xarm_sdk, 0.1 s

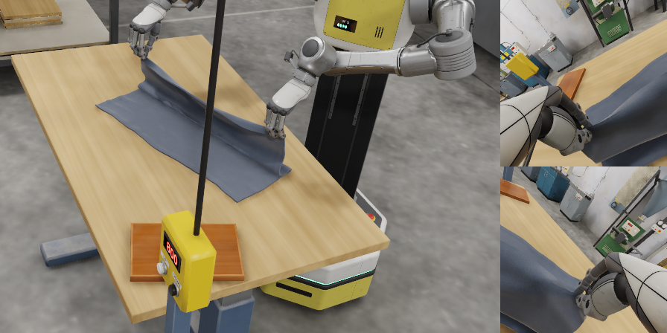R 326 -611 145, 8 -3 -100, 92 -39 8, 0, tips 19 51 131, 26 63 136, 7 59 135, -11 54 131. L 543 -124 146, 0 1 -100, -92 39 0, 0, tips 18 -48 132, 25 -62 137, 6 -59 135, -11 -53 131. Camera 2057 150 1143, -79 -17 -59, -30 95 13
right.set_servo_cartesian([326.4, -610.8, 144.9, 175.3, -0.3, 66.9])
right.set_gripper_position(0)
right.move_thumb(18.8, 50.5, 131.3)
right.move_index(25.8, 63.4, 136.3)
right.move_middle(6.5, 59.2, 134.9)
right.move_ring(-11.1, 54.2, 131.1)
left.set_servo_cartesian([542.6, -124.2, 145.6, 179.9, 0.6, -113.3])
left.set_gripper_position(0)
left.move_thumb(18.2, -47.6, 132.2)
left.move_index(25.1, -62.1, 136.5)
left.move_middle(6.3, -59.2, 135.0)
left.move_ring(-11.1, -53.2, 131.3)

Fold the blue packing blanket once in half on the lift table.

right.set_servo_cartesian([360.8, -625.3, 130.2, 175.1, -0.2, 66.8])
right.move_thumb(22.8, 84.4, 110.2)
right.move_index(20.1, 34.9, 122.6)
right.move_middle(5.7, 45.2, 127.8)
left.set_servo_cartesian([577.0, -138.8, 131.9, 180.4, 0.4, -113.2])
left.move_thumb(23.2, -84.1, 109.9)
left.move_index(20.1, -32.9, 122.1)
left.move_middle(5.7, -45.9, 128.6)
left.move_ring(-11.1, -53.6, 131.3)
